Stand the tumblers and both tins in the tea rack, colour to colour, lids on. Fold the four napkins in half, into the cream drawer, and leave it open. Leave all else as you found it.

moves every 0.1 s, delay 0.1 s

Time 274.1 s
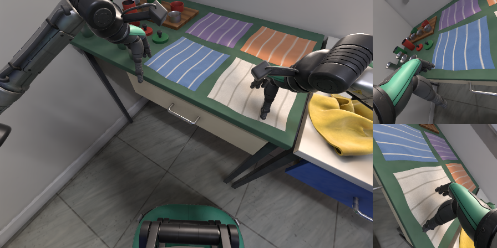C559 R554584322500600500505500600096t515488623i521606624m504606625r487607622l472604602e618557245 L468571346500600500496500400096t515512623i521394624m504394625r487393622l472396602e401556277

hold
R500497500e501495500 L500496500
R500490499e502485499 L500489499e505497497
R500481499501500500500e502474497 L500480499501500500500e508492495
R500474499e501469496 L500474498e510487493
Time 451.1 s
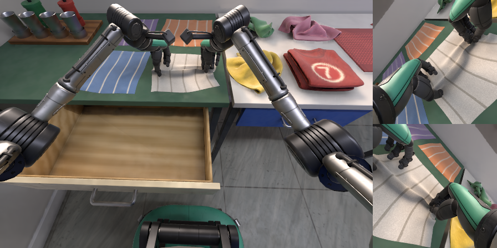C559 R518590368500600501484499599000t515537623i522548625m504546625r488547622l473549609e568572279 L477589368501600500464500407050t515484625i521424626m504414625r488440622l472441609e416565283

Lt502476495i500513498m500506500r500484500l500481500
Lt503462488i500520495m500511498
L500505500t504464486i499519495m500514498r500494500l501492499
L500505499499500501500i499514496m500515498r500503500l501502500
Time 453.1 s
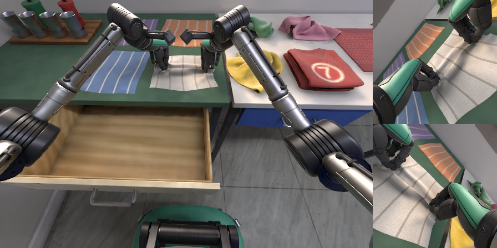C559 R518590368500600501484499599000t515537623i522548625m504546625r488547622l473549609e568572279 L478589368500600500464500407000t516452623i521445627m504440626r487451622l472449610e417565283

Lt499499500i499507498m500502499
Lt501484493i498516494m501507497
Lt503470485i496523490m501511495
Lt505462478i495527487m501514494
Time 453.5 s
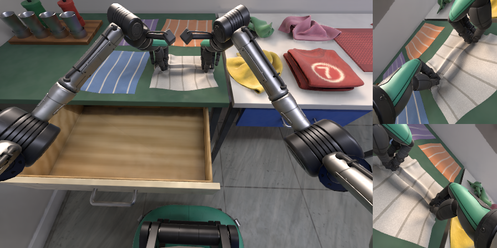C559 R518590368500600501484499599000t515537623i522548625m504546625r488547622l473549609e568572279 L478589368500600500464500407000t516453624i523446627m504443626r488453621l473451610e417565283

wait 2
Li495526487
hold
R500500501 L500504499
R500498500 L500502499
R499496500 L500500499
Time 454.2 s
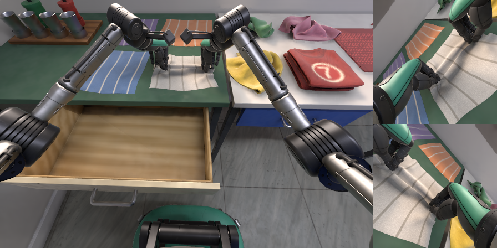C559 R518590368500600501484499599000t515537623i522548625m504546625r488547622l473549609e568572279 L477589368500600500464500407000t514448623i523448626m503444626r488453621l473451610e417565283

R499493500 L500497499
R499491501 L500494499t507471482
R500489501 L500491500
R500490500 L500491500
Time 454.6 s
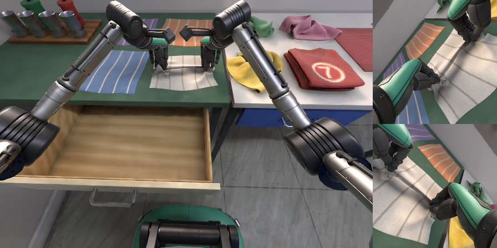C559 R518588368500600501484499599000t515537623i522548625m504546625r488547622l473549609e568571279 L477588368500600499464499407000t513445622i522451625m504447625r488453621l473451610e417564283

R500491499e504494503 L500491500
R500492499e505493503 L500492499
R501502500e498502499 L500502500
hold
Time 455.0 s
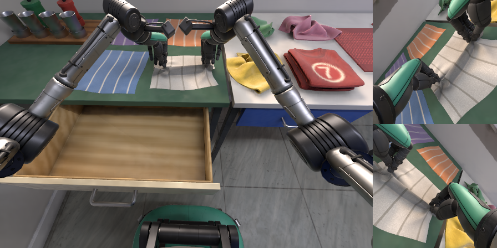C559 R518584368501600501484499599000t515537623i522548625m504546625r488547622l473549609e568569280 L477585368500600499464499407000t514445622i522451625m504447625r488453621l473451610e417563284

hold
Lt501512503i499499500m500499501r500496500l500496500
hold
hold
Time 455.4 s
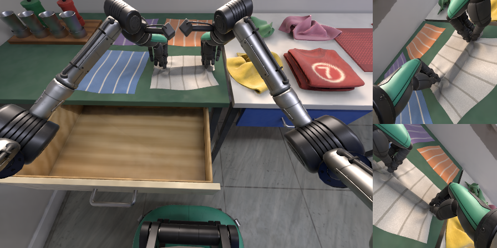C559 R518585368500600501484499599000t515537623i522548625m504546625r488547622l473549609e568570280 L477586368500600499464499407000t513446622i522450625m504447625r488452621l473450610e417564284

Lt506478487i497517492m501508496
Lt507472482i497520490m501509495
hold
Lt506475484i497517491
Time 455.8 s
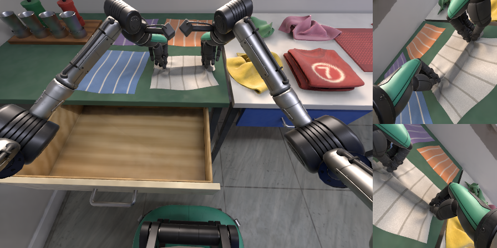C559 R518585368500600501484499599000t515538623i522548625m504546625r488547622l473549609e568570280 L477586368500600499464499407000t513446620i522453624m503448625r488449621l473447610e417564284

hold
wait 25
R500501500t505532484i497481490m501492495l500501500 L500496498t506479487i498515492m502508496
R500503500500499500500t503521492i498491495m501498497r500503500l499504500 L499493497501499500500t504492496i499507497m501504498r500498500l500498500
R501504499t501504499i500508501m500508500r500511501l499507500 L499491497t502512503i500494501m500497500r500494500l500495500
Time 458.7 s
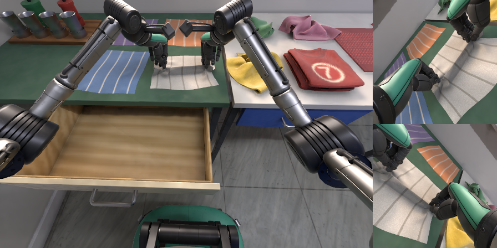C559 R518586368500600501484499599000t515538623i521548625m505547625r488547622l473549609e568570280 L477586367500600499464499407000t513446620i521453624m503447625r488449621l473447610e417564284

R501503499t500500501m499507500r500508500l500506500 L499492498501499500500t502515504i500494501m500499500r500497500l500497500
R501502499500499501500t500493502i500510500m499512500r500508499l500511500 L498493497501498499500t502519504i500489502m501493501r500493500l500493500
R501501500500498501500t500494502i500505499m499507500r500503499l500505500 L497495496t502514504i500493501m501497501r500499500l500498500
R501500500500497500500t500492500i500507499m500508500r500507500l500507500 L497497495500497500500t502519505i500488502m501492502r500494500l500494500
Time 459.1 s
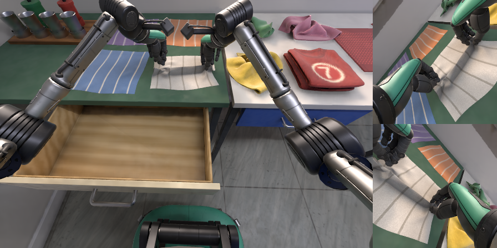C559 R518587368500600500483500599008t515536624i521559626m504558625r488558621l472560609e568571279 L477583366500600501467501406000t512449620i521451624m503445624r488442621l473440610e416563283

R501499500501497500500t500498500i500501500m500501500r500503500l500503500 L498498495500497500500t503514504i500491502m500498500r500499500l500499500
R501499500500497500500t500494500i500506501m500505501r500507500l500507500 L499500495500497500500t502511501i500491500m500494500r500494500l500494500
R501500500500498500500t500490500i500510500m500510500r500510500l500510500 L498502496t501512500i500489500m500490500r500490500l500490500
R501501500t500485500i500514500m500515500r500514500l500513500 L499504498t500516500i500485500m500486500r500487500l500488500
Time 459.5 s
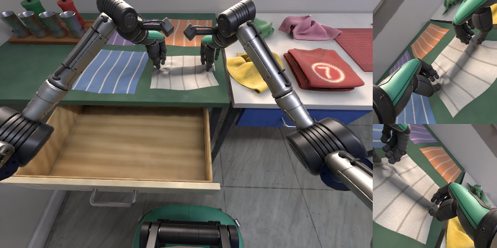C559 R519587368500600501479499598020t515530625i521565626m504564625r488565621l472567609e569571279 L476582365501600501470501405015t515468624i521438625m504438625r487438621l472435610e414564282

R501502500r500511500l500511500 L500506499t500512500i500488500m500488500r500489500l500489500
R500502500 L501508500r500493500l500492499
R500503499 L501509500
R500503499500499500500 L501510500
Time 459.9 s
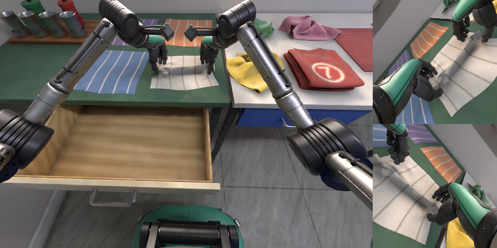C559 R519588368500600501478499598046t515517625i521577625m504577625r488578621l472579609e569571279 L476586364500600501470501404043t515482624i521424625m504424625r487424621l472421609e414565281

R500503500 L501509500500499500500r500499500
R500503500 L500508500
L500506500
hold
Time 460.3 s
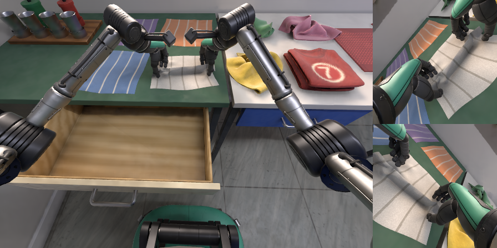C559 R519589368500600501478499597046t515516625i521577625m504578625r488578621l472579609e569572278 L476589365500600501471501404044t515483624i521424625m504424625r487423621l472421609e414566281

R500500499
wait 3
L500500500
R500501500t501500500 L500501500
L500502500
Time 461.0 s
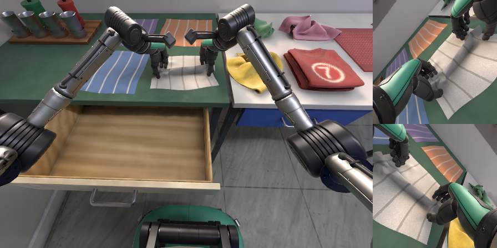C559 R519590368500600501478499597046t515517625i521577625m504578625r488578621l472579609e569572278 L476589365500600501471501404044t515483624i521424625m504424625r487423621l472421609e414566281

R500502500 L500502499
L500503500
Rt501499500
L500503500
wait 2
R500502499t501497500i500502500m500501500r500502500l501502500 L499503499t500504501i500498501m500497500r500497500l500498500
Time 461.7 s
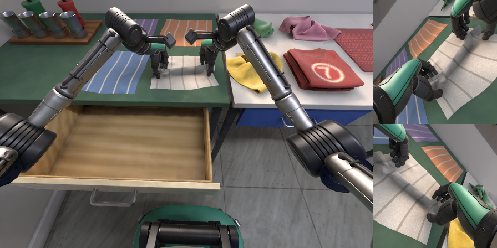C559 R519590368500600501478499597046t515516624i521577625m504578625r488578621l472579609e569572278 L476590365500600501471501404044t515482624i521424625m504424625r487423621l472421609e414567281

R499502498 L499503498i500498501m500496500
R499502497t501494500i500504500m500504500r500504500l500504500 L499503497t500508501i500496500m500494500r500496500l500497500
R500502496t501492500 L500503496t500509500i499496499m500497500r500497500l500497500
R500503496t501490500i500504500m500504500r500504500l500504500 L500503495t500511500i499496499m500498500r500497500
R500502496t501489500i500504500m500503500r500503500 L500503495t501514500i500496500m500498500r500497500l501498501
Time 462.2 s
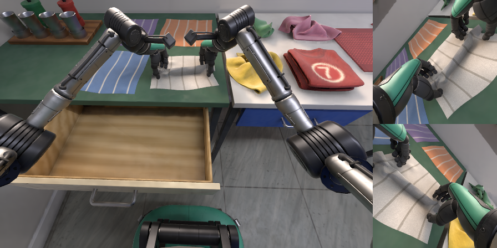C559 R519590367500600501477499597050t515516624i521580625m504581625r488582621l472584609e570572278 L476589364500600501471501404048t515482624i521420625m504418625r487419621l472417609e414567280

R500502496t501488500i500504500m500504500r500503500l500503500 L499502495t501514500m500497500r500497500
R500502495t501486500i500504500m501505500r500504500l500503500 L499502496t501516499i500496500m500496500r500496500l500495500
R500502496t501488500m501505500l500503500 L499503496t501513499i500497500
R500502496t501488500i500504500m500504500r500504500l500503499 L500502496t501512499i500496500m500495500r500495500l500495499
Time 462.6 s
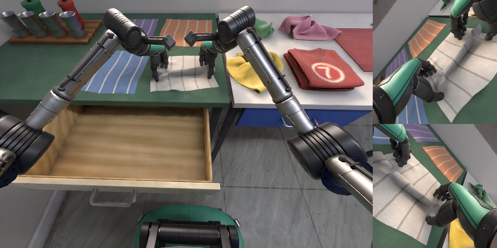C559 R519590366500600501477499597063t515508624i521585625m504586625r487586622l472588609e570573277 L476589363500600501471501404063t515493624i521415625m504415625r487415621l473414610e413567280

R500502496t501490499 L500502496i500497500
Rt501493499 Lm501496500
Rt500498500i500499500r500499500l500501500 L500502499t500497500i500501500m501500500r500501500l500501500
R500502500t500511501i499495500m501497500r500494500l500496500 Lt500488501i500505500m501503500r500507500l500507501
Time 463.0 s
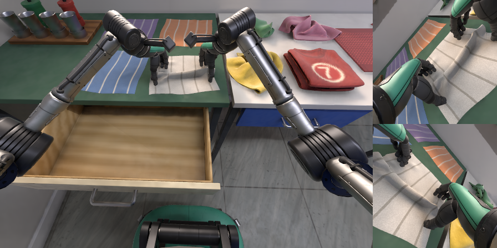C559 R519590365500600501478499597078t516497624i521589625m504590625r487589622l472589609e571574277 L476590362500600501471501404078t516504624i521411625m503411625r487410621l472409608e412568279

Rt500521501i499491500m501494500 Lt500480501i500509500m500505500
Rt500529500i499489500m500492500 Lt500477501i500510500m500507500r500505500l500504500
Rt500522500m500493500r500497500l500498500 Lt500484500m500506500r500505500l500504500
Rt500495500i501509500m500505501r500506500l500503500 Lt501491500i500504500m500505500r500506500l500506500
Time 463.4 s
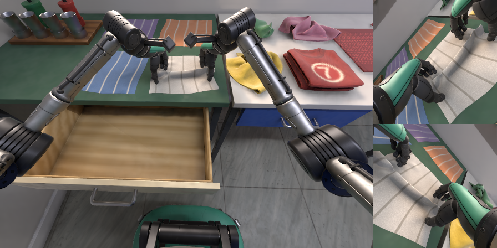C559 R518590365500600501478499597059t515509625i520580625m504585625r487584622l472585609e570574277 L476590361500600501471501404059t515492625i521420625m504416625r487417621l473416609e412568280

Rt500488499i501512500m500507500l500507499 Li500503500m500505500r500508500l500507500
Rt500486499l500506499 Lt500496500m500504500r500507500l500506500
Rt500487499 Lt500497499m500503500l500504500
R501503499t500488499 Lr500503500
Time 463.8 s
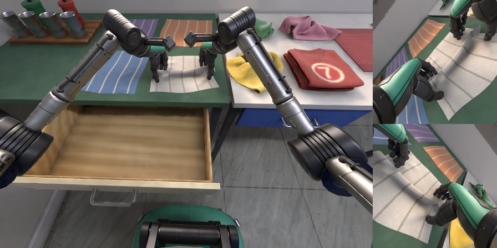C559 R518590365500600501478499597065t515509625i521589626m504589625r487589622l472591608e570573277 L476589361500600500471500404050t515489625i521424625m504422625r487426622l472424609e413567279

Lm500502500r500502500l500502500
Lt500497500r500502500l500502500
Ll500502500
Rt500498500 Li500501500r500501500
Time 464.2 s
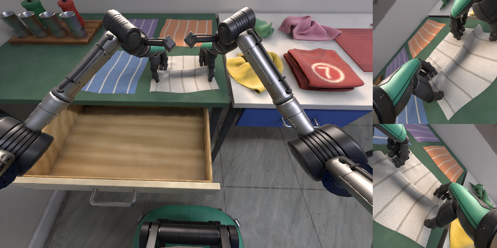C559 R518590365500600501477499597075t515499624i521589626m504590625r487590622l472592608e571574277 L476590361500600501471501404049t515488624i521425625m504424625r487429621l472427609e413568279

R501501501t500501500m500499501 L500502501t500499500i500498500m500498500r500497500l500498501
R501499502 L500501503t500497500r500495500l500495500
R501499504t500502500 L500500504t500501500i500492500m500493500r500488500l500489500
R501499505t500504500 L500500505t500496500i500499500m500499500r500495500l500495499
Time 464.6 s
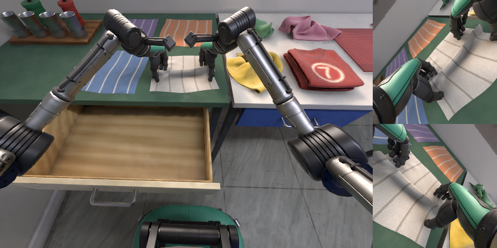C559 R519590365500600501477499597075t515500624i521589625m504589626r487590622l472592608e570573277 L476589362500600500471501404051t515489624i521424625m504423625r487425622l472424610e413567279

R500500505 L500500505t500494500i500503500m500502500r500503500l500503499
R500500504t500503501 L500500504t501487499i500508499m500505500r500508500l500508499
Lt501481497i500510498m500505499l500505500
Lt499500500i500497500m500499500r500497500l500496500
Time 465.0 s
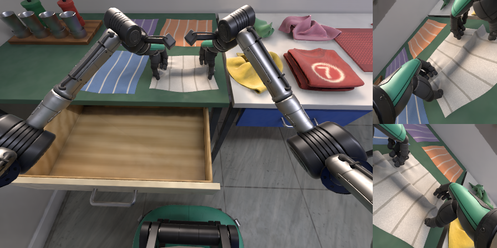C559 R519590367500600501478499597070t515504625i521589625m504588626r487590622l472592608e570572278 L476590364500600500471501404035t516477623i521429624m504425625r487427622l472426609e414567280

Rm499502500 Lt499504501i500498501m500500501r500501500l501500500
Lt499504501m500499501r500503500l500503500
L500500500t501493499i500505500m500502500r500505500l500505500
Lt501483497i500509499m500504499
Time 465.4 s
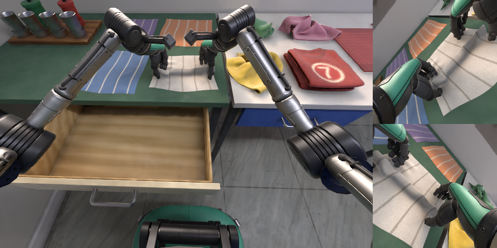C559 R519590367500600501478499597071t515504625i521589625m503589626r487590622l472592608e570572278 L476589364500600501471501404039t515479624i521427625m504424625r487428622l472426609e414567280

Rm501500500 Lt502478495i500511498m500507499r500502500l500502500
Lt501485496i500509498m500506499r500503500l500503500
Rt500501499 Lt500496499i500504499m500505499r500505500l500505500
Lt499505502i500500501m500503500r500505500l500505500
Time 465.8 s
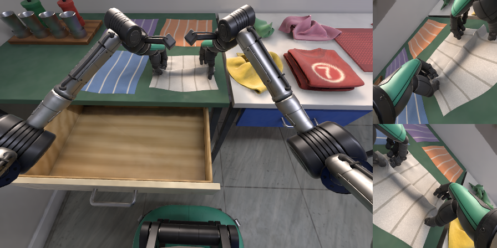C559 R519590367500600501478499597071t515504625i521589625m504589626r487590622l472592608e570572278 L476590364500600501471501404008t517458619i521439623m504431624r487432622l472430609e414567280

Lt499508503i500498501r500504500l500504500
Rm500500499 Lt499507503i500498501m500500501
Lt500505502r500502500l500502500
hold
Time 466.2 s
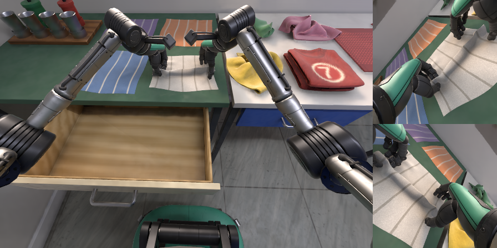C559 R519590367500600501478499597070t515505624i521589625m504589625r487590622l472592608e570572278 L476590364500600501471501404017t515466623i521437624m504433625r487437622l472435609e414567280

Lt500502501r500502500l501502500
Rm500500501 Lt500502501i500499501
Lt500502501
Rt500500501 Ll500501500
Lm500501500r500501500
hold
Ll500501500
hold
Li500501500
hold
Rt499499499
hold
Lr500501500
hold
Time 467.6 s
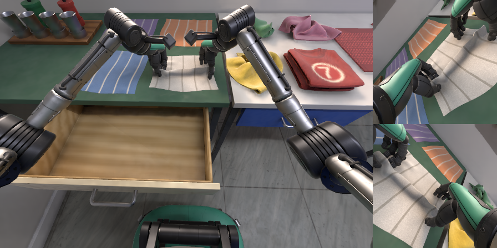C559 R519590367500600501478499597071t515504624i521589625m504589626r487590622l472592608e570572278 L476589364500600501471501404018t515468624i521437625m504434625r487441622l473438609e414567280

hold
Rt500500501
hold
Rm500500499
hold
hold
hold
Rm500500501
Rt501501499
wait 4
Rt500499501
hold
Rm500500499
hold
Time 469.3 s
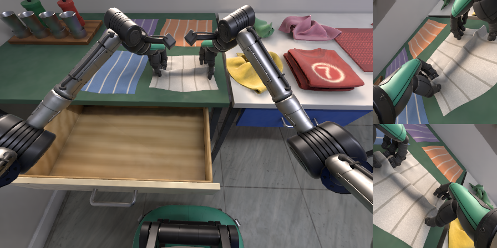C559 R519590367500600501478499597070t515505625i521589625m504589626r487590622l472592608e570573278 L476589364500600501471501404018t515468624i521437625m504434625r487441622l473438609e414567280

hold
hold
Rt499499499m500500501
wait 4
Rt500503501i500499500m500498500r500498500l500497501
Rt500509501i500493500m500493500r500493500l500491501 Lm500501500r500499500l500499500
Rt500513500i500488500m500488500r500488500l500487501 Lt500503500i500499500r500496500l500496500
R500500501t500511500i500488500m500488500r500488500l500489500 Li500498500r500494500l500494500
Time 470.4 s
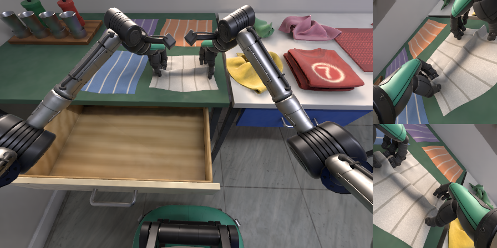C559 R519590367500600501478499597066t515506625i521587626m504587626r487587622l472587610e570573278 L476589364500600501471501404018t515468624i521437625m504434625r487441622l473438609e414567280

Rt501510500i500488500m500488500r500488500l500490499 Lt500499500i500502500r500501500l500501500
Rt500510500i500488500m500487500r500488500l500490500 Lt500496500i500505500m500504500
Rt500503500i500494500m500494500r500495500l500496500 Lr500505500l500505500
Rt500504500i500494500m500494500r500495500l500495500 Lt500496500i500506499m500504500r500505500l500505500
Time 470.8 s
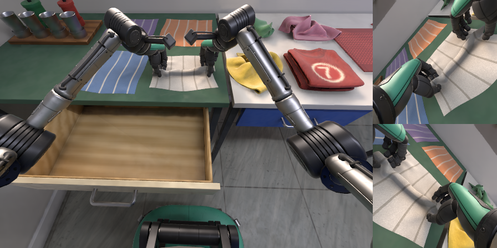C559 R519590367500600501478499597039t515517625i521570626m504570626r487570622l472572609e570572278 L476589364500600501471501404017t515468624i521437626m504436625r487439622l472437609e414567280

Rt500506500i500494500m500494500r500495500l500495500 Li500507499m500504500r500505500l500505500
Ri500494500r500495500l500495500 Lt499497501i500506500m500504501r500505500l500505500
Rt500508499i500494499m500494499r500495500l500494500 Lt500496500i500504500m500504500r500505500l500505500
Rt501509499i500494499m500494499r500495500l500494500 Lt500495500i500505500m500505500r500505500l500505500
